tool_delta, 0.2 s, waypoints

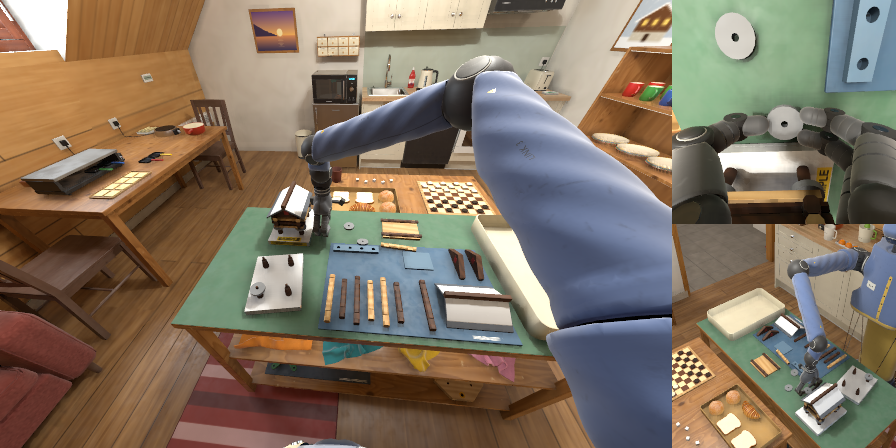R -60 626 705, 0 100 0, -19 0 -98, 34, tips 0 -29 159, 15 27 160, -15 28 160. Base. Camera 1479, -1 65 76, 100 2 0

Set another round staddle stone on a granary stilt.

R500499498500500502485t500505498i500495498m500496499 B500500500
